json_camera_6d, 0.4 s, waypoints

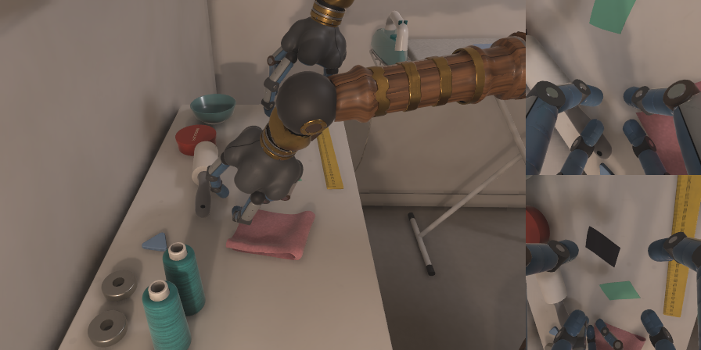R 64 -148 862, -28 77 57, 63 60 -50, 109, tips 0 -65 179, 64 0 179, 0 64 179, -65 0 179. L -42 37 764, -35 46 81, 93 26 26, 40, tips 0 30 179, 30 0 179, 0 -30 179, -30 0 179. Camera 504, -3 -82 -58
{"right": {"position": [0.064, -0.148, 0.862], "rotation": [0.725, -0.222, 0.652, 0.630, 0.596, -0.498], "gripper": 0.109, "thumb": [0.000, -0.065, 0.179], "index": [0.064, 0.000, 0.179], "middle": [0.000, 0.064, 0.179], "ring": [-0.065, 0.000, 0.179]}, "left": {"position": [-0.042, 0.037, 0.764], "rotation": [0.088, -0.849, 0.522, 0.932, 0.255, 0.258], "gripper": 0.040, "thumb": [0.000, 0.030, 0.179], "index": [0.030, 0.000, 0.179], "middle": [0.000, -0.030, 0.179], "ring": [-0.030, 0.000, 0.179]}}

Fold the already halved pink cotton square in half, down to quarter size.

{"right": {"position": [0.065, -0.148, 0.862], "rotation": [0.725, -0.222, 0.652, 0.630, 0.596, -0.498], "gripper": 0.110, "thumb": [0.000, -0.065, 0.179], "index": [0.065, 0.000, 0.179], "middle": [0.000, 0.064, 0.179], "ring": [-0.065, 0.000, 0.179]}, "left": {"position": [-0.039, 0.046, 0.769], "rotation": [0.082, -0.849, 0.523, 0.931, 0.252, 0.263], "gripper": 0.031, "thumb": [0.000, 0.024, 0.177], "index": [0.024, 0.000, 0.176], "middle": [0.000, -0.023, 0.176], "ring": [-0.023, 0.000, 0.176]}}
